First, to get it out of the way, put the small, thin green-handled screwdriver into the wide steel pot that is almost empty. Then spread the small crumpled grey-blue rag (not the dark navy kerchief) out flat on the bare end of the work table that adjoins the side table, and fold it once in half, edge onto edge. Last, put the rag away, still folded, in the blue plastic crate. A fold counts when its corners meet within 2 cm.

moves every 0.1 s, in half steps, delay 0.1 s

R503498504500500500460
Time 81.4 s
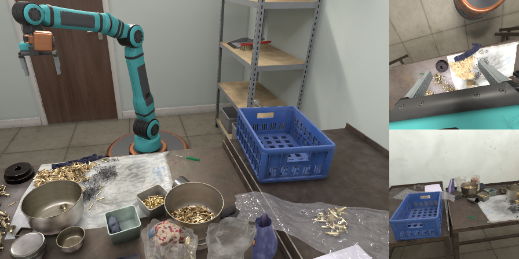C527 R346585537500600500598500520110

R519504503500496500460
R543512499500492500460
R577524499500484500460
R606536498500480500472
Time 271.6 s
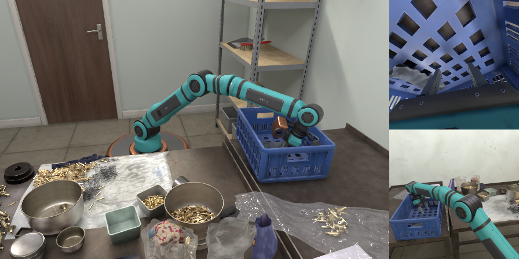C527 R599672518465593510470499405063

R496488507498486486460
R493478514498470472460
R488464523497452453460
R488458532497438445474
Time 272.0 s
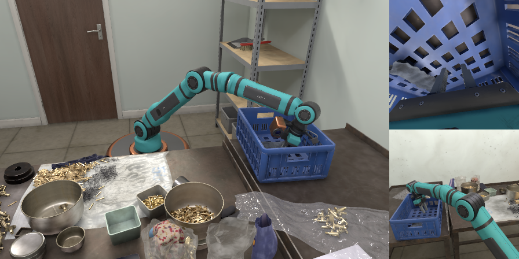C527 R598670519472596507479501402022

R495462540497428445500
R504470549497418453500
R516484557498410468500
R526496563498404481500
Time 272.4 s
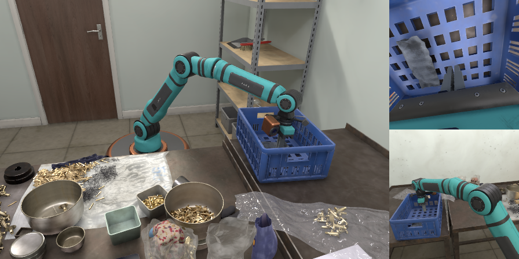C527 R598665526499600500520501402004

R533504566497402489500
R535510567496400494500
R536512570496402495500
R533512566496404495500
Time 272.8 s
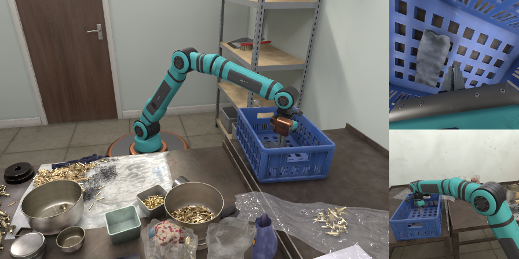C527 R604667537505600500573497432004

R528512555497418496500
R522516540497434496500
R517522524499458497500
R514530516
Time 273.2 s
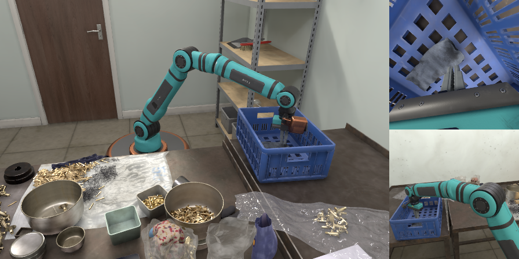C527 R609669544506600501593495465004

R512534511
R511538505
R508538502
R505536498500500500500
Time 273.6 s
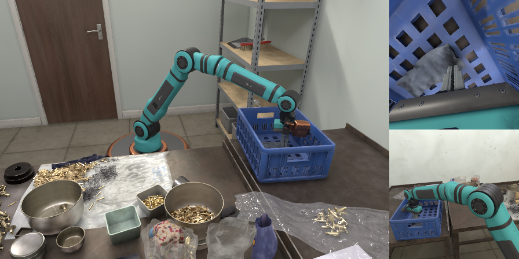C527 R611675546506600501595494470004

R503524499
hold
hold
R500502500
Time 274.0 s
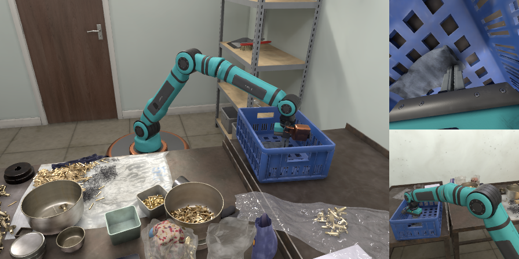C527 R612679545506600501595494471004

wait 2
R504502497502500505523
R508502497502500510500
hold
R503502499502500505500
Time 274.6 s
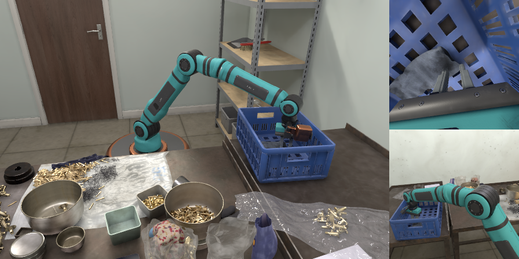C527 R613679545503600502596498471027

R500502500
hold
hold
hold
hold
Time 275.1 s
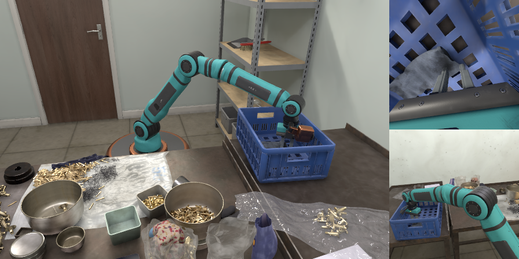C527 R613679545501600503596500471027

R497496501500500500500
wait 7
R499500502501500503503
R500502500
R500502500503500504500
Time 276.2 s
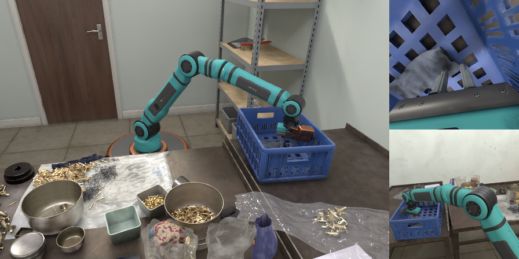C527 R613679545500600503596501470030

R500502500501500503500
hold
hold
hold
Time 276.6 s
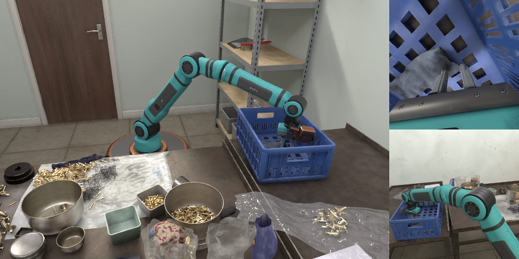C527 R613679545499600504596502470030

hold
hold
R497502501
hold
R497504501
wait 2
R494504504500500500490
R491502504501500503490
R491502504501500503490
hold
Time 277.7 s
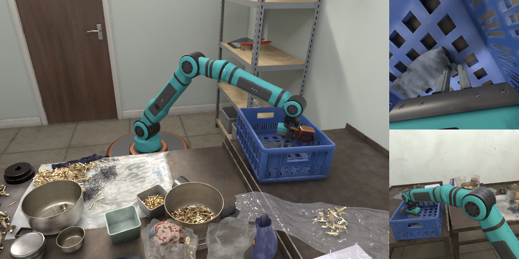C527 R613679545498600504595503470020

R495502502500500500500
hold
hold
R497502501
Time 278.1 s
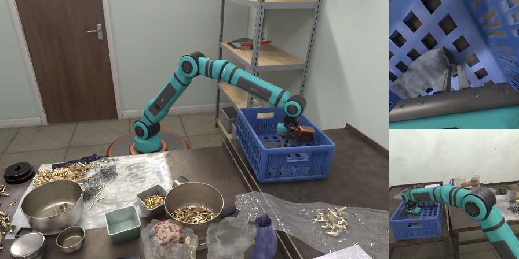C527 R612679545498600504595503471017

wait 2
R497486501499500497500
R498470499498500495500
R497454496497500492500
R496442491
R492444485
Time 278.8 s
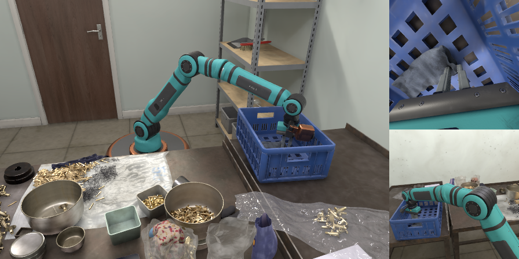C527 R612676545500600503596501470017

R491450482
R492464485
hold
hold
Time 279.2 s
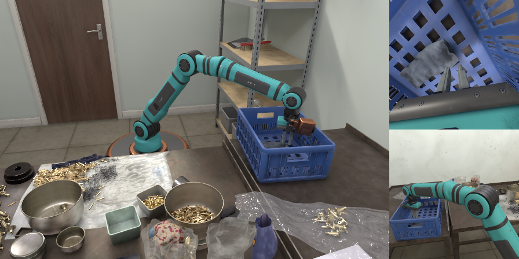C527 R611668542501600503596500471017

hold
hold
R476494503500478500490
R453492505499456502500
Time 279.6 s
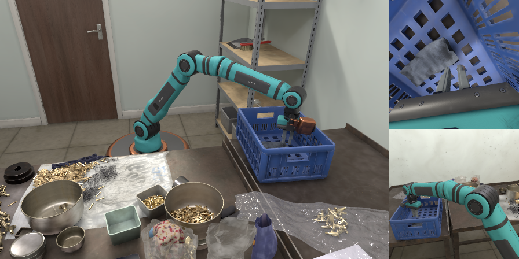C527 R611668541501600503596500471013

R425490507496428503500
R408490509495410504500
R402496511496398507500
R403504513497396510500
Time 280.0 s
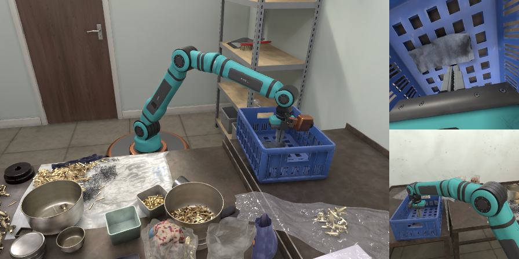C527 R600667543499600501599501510003

R414512514499402511500
R427518512499412511500
R444522508499434506500
R460526504500458504500
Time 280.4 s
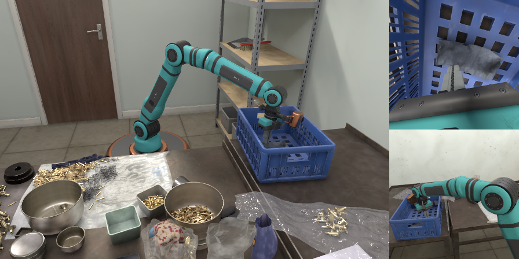C527 R586669545493600498580507560003

R472532502499480502500
R481536497
R487540495500498500500
R489538495
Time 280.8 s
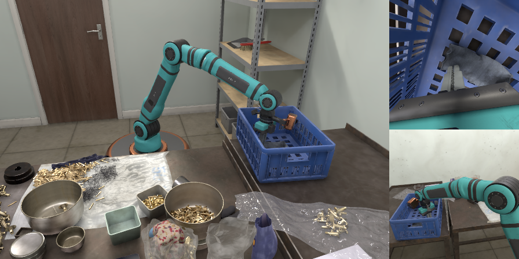C527 R582675545492600496571508570003

R491526495
R495512497
hold
hold
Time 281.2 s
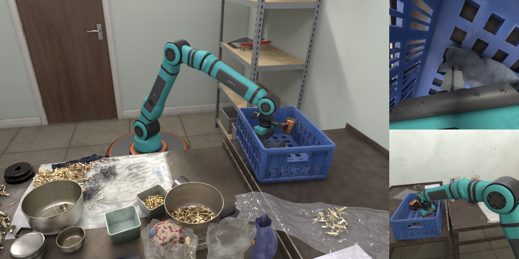C527 R581679544492600497571508570004

R505502498504500497526
R513502497505500494500
R521504495509500491500
R522504496510500489500
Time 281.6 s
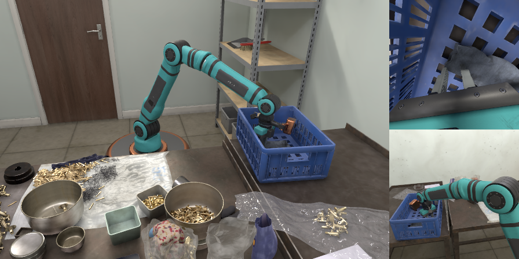C527 R582679543494600499571505570029

R517504497
hold
hold
hold
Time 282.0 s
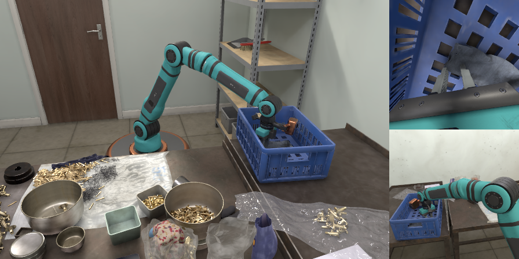C527 R585679543498600503571499571029

hold
R501502503501500498504
R505504503505500496500
hold
hold
